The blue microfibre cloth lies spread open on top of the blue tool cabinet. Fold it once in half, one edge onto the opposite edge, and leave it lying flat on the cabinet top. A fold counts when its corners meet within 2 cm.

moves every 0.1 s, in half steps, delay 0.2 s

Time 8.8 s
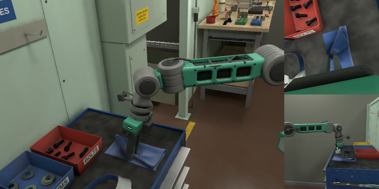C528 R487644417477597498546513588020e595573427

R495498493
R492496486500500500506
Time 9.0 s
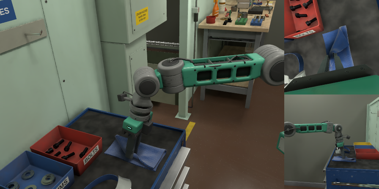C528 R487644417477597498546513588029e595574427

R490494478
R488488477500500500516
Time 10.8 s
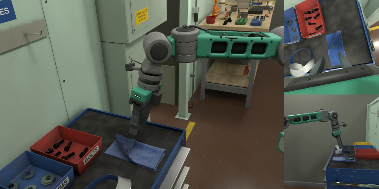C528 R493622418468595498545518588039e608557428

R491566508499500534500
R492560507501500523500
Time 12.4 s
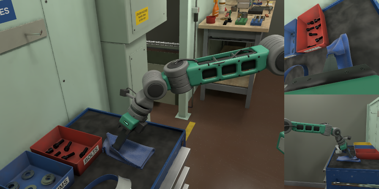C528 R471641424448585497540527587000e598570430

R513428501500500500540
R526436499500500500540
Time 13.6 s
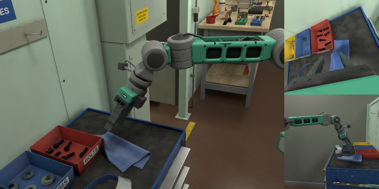C528 R474619424448585497540527587060e603563430

R506572490524506486500
R506594485530506483500
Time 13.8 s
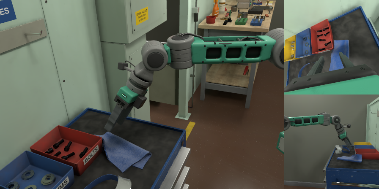C528 R475623424451587502542522588060e602564429

R507586488529508485500
R507572495521506487500
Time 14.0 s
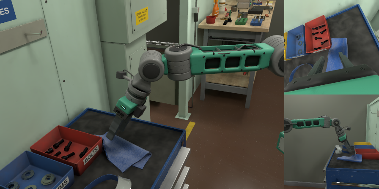C528 R475632422456589512545510589044e598570424

R506558494514504492500
R503536499
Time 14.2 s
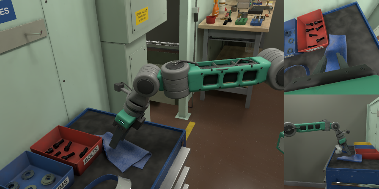C528 R475638422459590518547504588030e594578419

R503522499
hold
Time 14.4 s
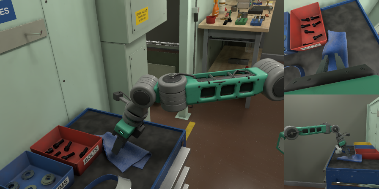C528 R476643421460589521547501588026e593581417

R500504500
hold
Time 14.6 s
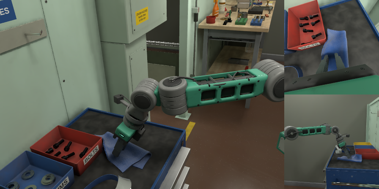C528 R476644421461589521548500588026e593581417

R500500500
hold
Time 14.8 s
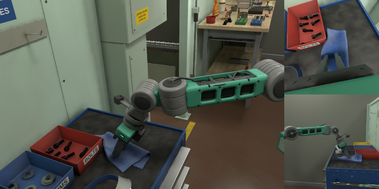C528 R476644421460589521547501588026e593581417

R500502500
hold
R504504505
R512504511500498500500
R526504519500496500500
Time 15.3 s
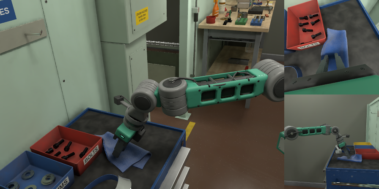C528 R476644422460589521547500588026e593580417

R536502525500492500500
R543506529501492498500
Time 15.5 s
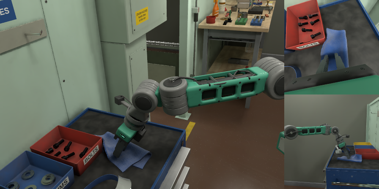C528 R477644423460589521547500588026e596575419

R545508530499492497500
R543510529498492499500
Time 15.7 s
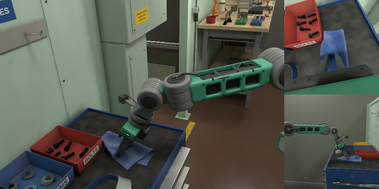C528 R481644426459589520544500590026e600569422

R542512531498492499500
R533514523
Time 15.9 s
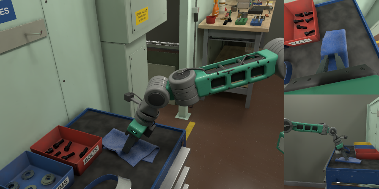C528 R486645428459589518541500591026e604563424

R522514515502496497500
R511514509
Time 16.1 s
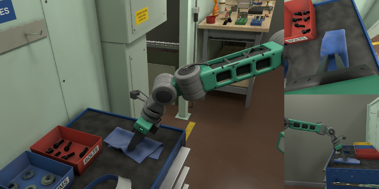C528 R490645432458589517539501592026e608560426

hold
R503514502499500497500
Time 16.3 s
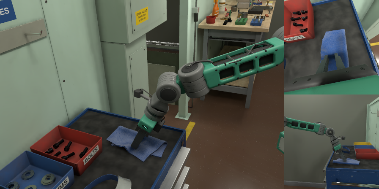C528 R491645432458589517538500593026e609559426

R502514501
hold
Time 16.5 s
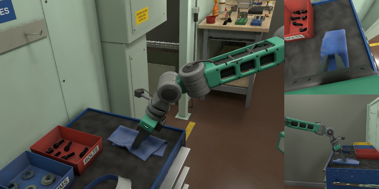C528 R491645433458589517538500593026e609559427

R502512501
R502500501
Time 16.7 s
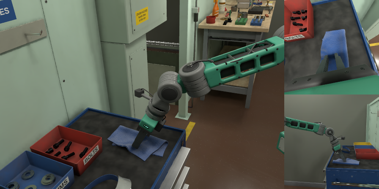C528 R491645433458589516538501593026e609559427

R498486499499500497510
R482470492
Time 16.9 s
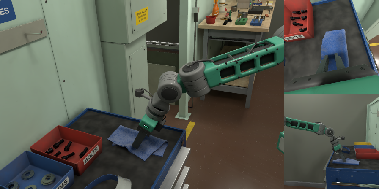C528 R492645433458589517538501593026e609558427

R463460484
R453468478
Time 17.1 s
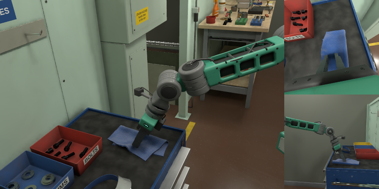C528 R490642432459590516538501593027e608559426

R456482477
R471494486
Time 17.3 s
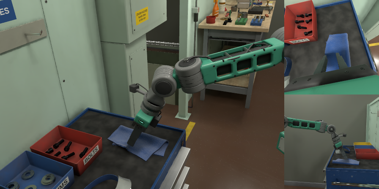C528 R485638429459590516537501593036e605562425

hold
hold
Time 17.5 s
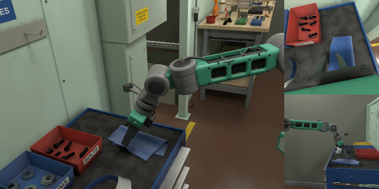C528 R482638428459590516538500593036e602566424

hold
R497502501499512497500
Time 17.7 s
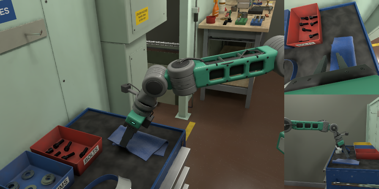C528 R482638428459590516538501593036e601566424

R496506502499526495500
R496514502497532494500
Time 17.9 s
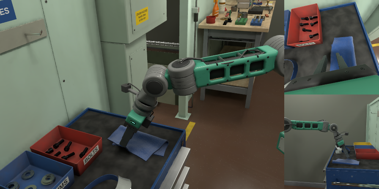C528 R482638428460590517540501592036e600567423

R498518503497532494500
R499520502497526494500
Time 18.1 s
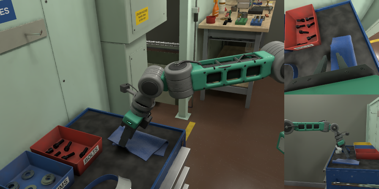C528 R482639429465591521553501585036e597572421

R502526497499518495500
R504522498499510497500
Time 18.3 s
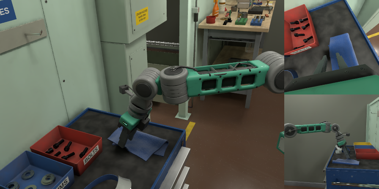C528 R481641429469592522560501580036e592581419

R502512504
Re501498503
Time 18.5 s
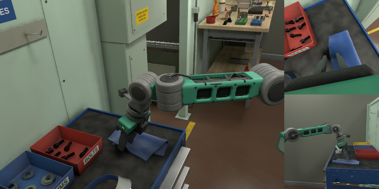C528 R482643428470593523562500579036e590585418

hold
hold
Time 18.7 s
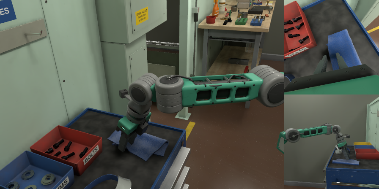C528 R482644429470593523562500578036e590585418

hold
R500502500
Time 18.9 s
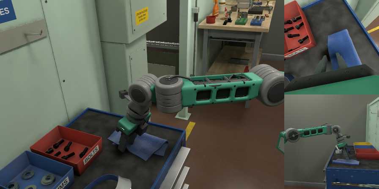C528 R482644429470593523562500578036e590585418

hold
hold
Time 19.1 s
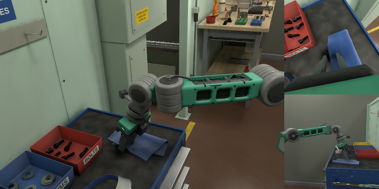C528 R482644429470593523562500578036e590585418

R500502500
R499504502
R499504502
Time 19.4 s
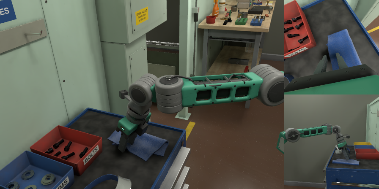C528 R482644429470593523562500578036e590585418

R497504501500500500493
R499502502
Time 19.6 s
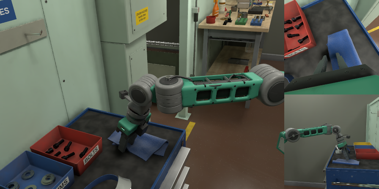C528 R482644429470593523562500578036e590585418

hold
hold
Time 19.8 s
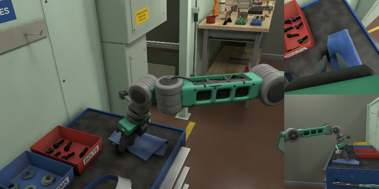C528 R482645429470593523562500578036e590585418

hold
hold
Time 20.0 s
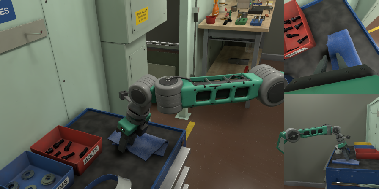C528 R482645429470593523562500578033e590585418

R500500500500500500492
R501500503
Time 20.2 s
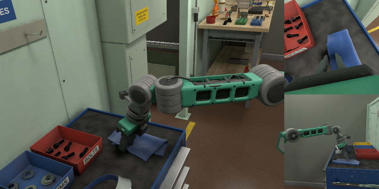C528 R482645429471593523562500578029e590585418

R502502504500500500490
R503502506500500500490
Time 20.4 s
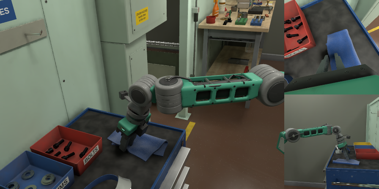C528 R482645429471593524562500578021e590585418

R505502507500500500494
R507502508500500500495
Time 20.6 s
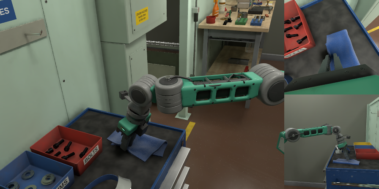C528 R482645430471593524562500578011e591583419

R507502508
R506502510
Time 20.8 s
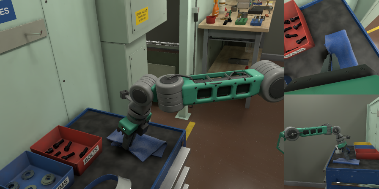C528 R483645431471593524562500578005e592580419

R505502507
R502502504500500500490
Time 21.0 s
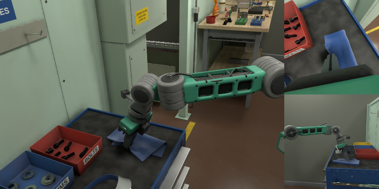C528 R483645432471593524562500578005e593578420

hold
hold
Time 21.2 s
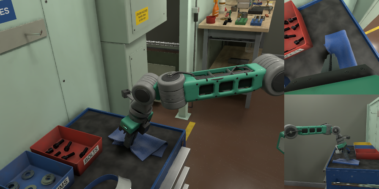C528 R484645432470593524562500578003e594577421

hold
hold
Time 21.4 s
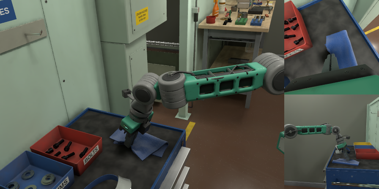C528 R484645432470593524562500578003e594577421

R502492504500496500500
R507480508500492500500
R516464516500488500500
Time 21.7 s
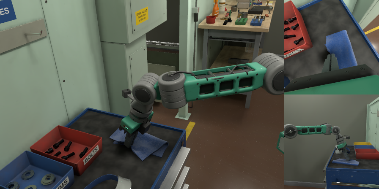C528 R484645432470593524561500579003e594577421

R527452522500482500500
R534454529500480500500
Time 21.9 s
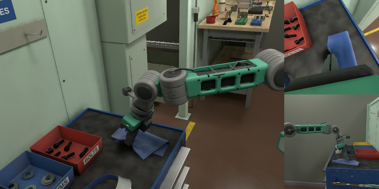C528 R485642434469592523558499581003e597572422

R541460533498482499500
R545472537498482499500
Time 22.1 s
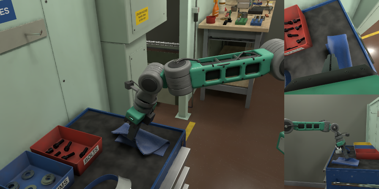C528 R490636438467592520551499586003e602564425

R547478538498484499500
R542488535500486500500
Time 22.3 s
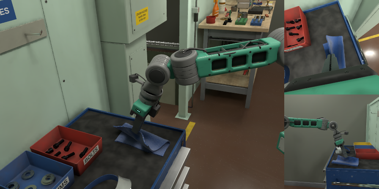C528 R495633441466592518546500589003e607558429

R531494527500490500500
R519498515501494498500
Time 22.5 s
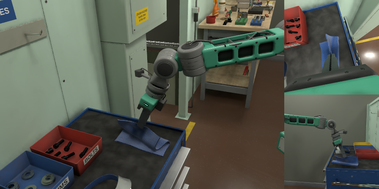C528 R499632445465592516541500591003e612553431

hold
hold
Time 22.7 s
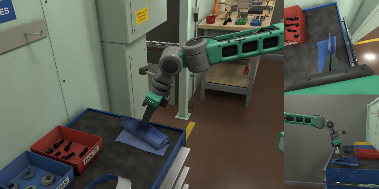C528 R500631446465592515540500592003e615552432

hold
hold
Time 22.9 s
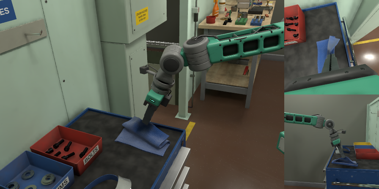C528 R500632446466593516540499592003e615552432

hold
hold
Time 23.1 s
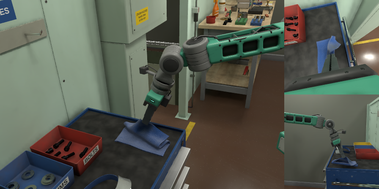C528 R500632446466593516540499592003e615552432

hold
hold
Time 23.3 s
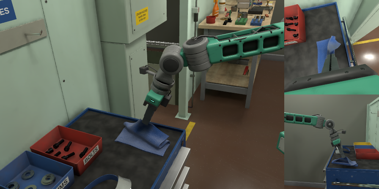C528 R500632446466593516540499592003e615552432

hold
R515496522500496500500
R528494544500494500500
R537494556497494501500
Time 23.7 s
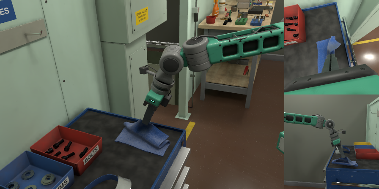C528 R501631447465593516539499592003e616551433

R536502555498492499500
R534510554500492500500
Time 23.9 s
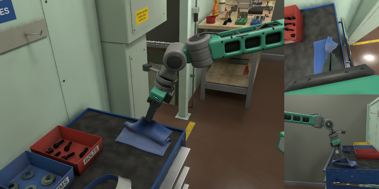C528 R506631455464592514537500593003e619549435

R533516551500494500500
R527516541500494500500
